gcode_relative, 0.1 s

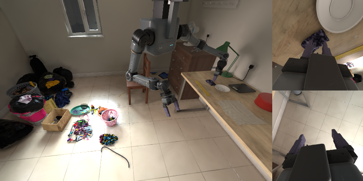R 445 -249 963, 57 0 -82, 0 -100 0, 94. L 349 657 865, 0 0 -100, 17 -99 0, 36. Base. Camera 765 -820 1607, -65 47 -60, 59 81 0

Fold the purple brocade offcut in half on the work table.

T2 G91 G1 X0.2 Y-1.6 Z-1.1 A0.5 B0.2 C-3.7 S36.4
